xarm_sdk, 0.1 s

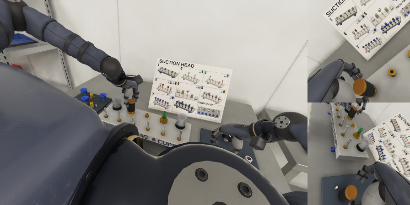R 424 -364 84, 0 0 -100, 66 76 0, 48, tips 15 16 125, 24 78 126, 7 78 126, -10 41 66, -21 39 60. L 525 54 114, 0 -1 -100, -99 11 0, 45, tips 15 -17 124, 24 -76 126, 6 -77 125, -10 -40 66, -21 -39 59. Base. Camera 20 -189 489, 81 21 -55, 30 -95 8
right.set_servo_cartesian([423.9, -364.3, 84.1, 180.0, -0.1, 139.1])
right.set_gripper_position(422)
right.move_thumb(14.7, 15.8, 124.7)
right.move_index(23.8, 78.4, 125.7)
right.move_middle(6.6, 78.4, 125.7)
right.move_ring(-9.8, 40.5, 65.6)
right.move_little(-21.2, 38.8, 59.7)
left.set_servo_cartesian([524.8, 53.7, 114.3, 179.8, -0.3, -96.1])
left.set_gripper_position(398)
left.move_thumb(14.8, -16.6, 124.3)
left.move_index(23.7, -76.4, 125.6)
left.move_middle(6.4, -76.6, 125.4)
left.move_ring(-10.0, -40.3, 66.0)
left.move_little(-21.1, -39.1, 59.4)
base.move(0.0, 0.0, 0.0)

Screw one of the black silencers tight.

right.set_servo_cartesian([423.9, -365.0, 83.4, 180.0, -0.1, 139.1])
right.move_thumb(14.8, 15.9, 124.7)
right.move_middle(6.6, 78.5, 125.7)
right.move_ring(-9.8, 40.5, 65.1)
right.move_little(-20.9, 38.7, 59.7)
left.set_servo_cartesian([524.6, 53.0, 114.2, 179.9, 0.2, -67.3])
left.set_gripper_position(403)
left.move_thumb(14.9, -16.5, 124.3)
left.move_middle(6.4, -76.7, 125.3)
left.move_ring(-10.1, -40.4, 66.0)
left.move_little(-20.8, -39.0, 59.4)
base.move(-0.1, 0.0, 0.0)
